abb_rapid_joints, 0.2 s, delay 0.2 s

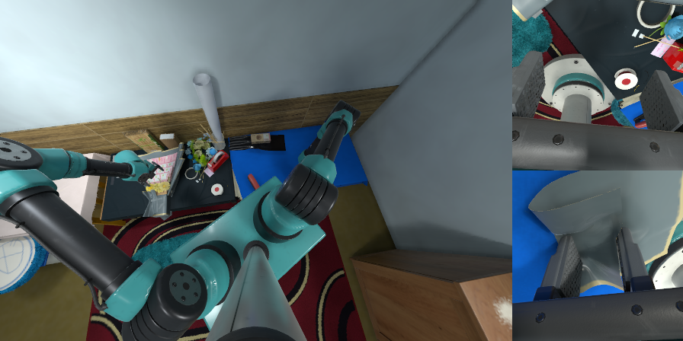R joints 71 84 94 59 -17 -9, 101 -492 19, -18 9 -98, -85 48 19, 37. L joints 8 64 112 -87 20 99, 593 216 299, 1 0 -100, 35 -94 1, 94. Camera 14 -34 1165, 29 -22 -93, -61 -79 0
T_ROB_R: MoveAbsJ [71.3,84.1,93.9,58.5,-16.9,-8.8], vmax, fine, tool0;
T_ROB_R: g_MoveTo 36.5;
T_ROB_L: MoveAbsJ [7.5,64.4,111.5,-87.5,19.7,99.4], vmax, fine, tool0;
T_ROB_L: g_MoveTo 94.0;

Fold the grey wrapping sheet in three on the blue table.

T_ROB_R: MoveAbsJ [73.0,84.3,90.8,75.4,-16.0,-27.6], vmax, fine, tool0;
T_ROB_R: g_MoveTo 37.0;
T_ROB_L: MoveAbsJ [7.5,64.4,111.5,-87.5,19.7,99.5], vmax, fine, tool0;
